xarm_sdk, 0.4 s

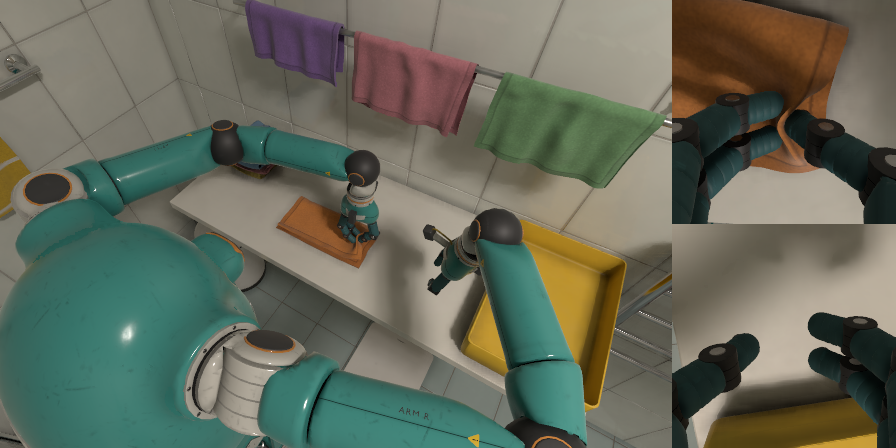R 425 -334 979, 13 26 -96, 99 2 14, 28, tips 0 -23 145, 12 22 146, -12 22 146. L 454 -118 901, 0 1 -100, 10 -99 -1, 0, tips 0 8 144, 12 -8 145, -12 -8 145. Base. Camera -12 -407 1667, 48 37 -79, 58 -81 -2
right.set_servo_cartesian([424.5, -334.1, 979.1, 171.8, -14.9, 93.3])
right.set_gripper_position(189)
right.move_thumb(0.0, -23.2, 145.4)
right.move_index(11.5, 21.9, 146.5)
right.move_middle(-11.5, 22.0, 146.5)
left.set_servo_cartesian([454.1, -117.6, 901.2, -179.3, -0.1, 5.7])
left.set_gripper_position(0)
left.move_thumb(0.0, 8.5, 143.7)
left.move_index(11.5, -8.3, 144.7)
left.move_middle(-11.5, -7.9, 144.9)
base.move(0.0, 0.0, 0.0)

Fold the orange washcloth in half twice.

right.set_servo_cartesian([424.5, -334.1, 979.0, 171.8, -15.0, 93.3])
right.set_gripper_position(191)
right.move_thumb(0.0, -23.6, 145.3)
right.move_index(11.5, 22.0, 146.4)
right.move_middle(-11.5, 22.1, 146.4)
left.set_servo_cartesian([455.5, -126.7, 888.7, -175.2, -0.5, 5.7])
left.move_thumb(0.0, -0.1, 139.7)
left.move_index(11.5, -2.3, 142.4)
left.move_middle(-11.5, -1.0, 143.0)
